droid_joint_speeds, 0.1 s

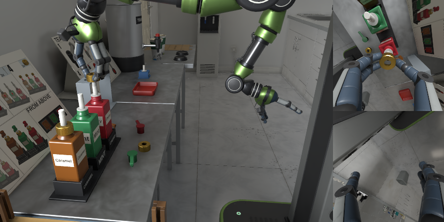R joints -5 -5 32 18 -101 35, 17 -206 734, -65 -15 -75, 69 -52 -50, 126, tips 0 -75 146, 12 74 147, -12 74 147. L joints -1 19 80 19 -64 150, 641 176 1008, -2 0 -100, 88 -47 -2, 28, tips 0 23 145, 12 -22 146, -12 -23 146. Torso joints 822. Base. Camera 348 871 1217, 12 -91 -41, -99 -12 -2

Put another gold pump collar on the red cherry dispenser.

[0.00, 0.00, 0.00, 0.00, 0.00, 0.00, 0.00, 0.000, 0.000, 0.000, 0.000, 0.000, 0.000, 0.000, 0.000, 0.000, -0.01, -0.01, -0.14, 0.02, 0.14, -0.05, 0.90, 0.000, 0.000, 0.000, 0.000, 0.000, 0.000, 0.000, 0.000, 0.000, 0.000, 0.000, 0.000, 0.00]
